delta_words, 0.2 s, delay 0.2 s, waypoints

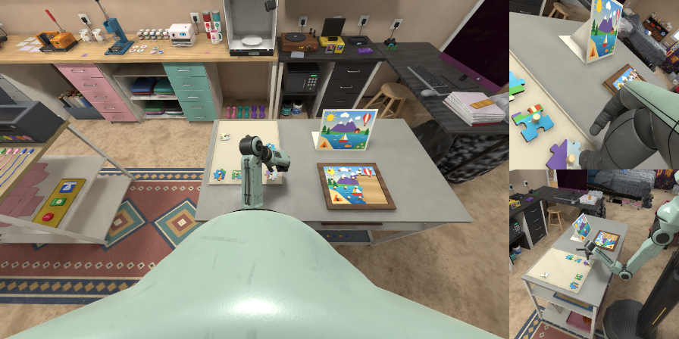R 99 704 458, 1 100 1, 97 -1 26, 14, tips 19 33 149, 20 80 150, 8 52 89, -14 48 80. Base. Head 0 57. Camera 774, -1 84 54, 100 1 0

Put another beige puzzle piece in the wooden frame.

R left 18 down 23 ccw 2 tipleft 1 close 1t500499500i500500500m500500500r500500499 B500500500
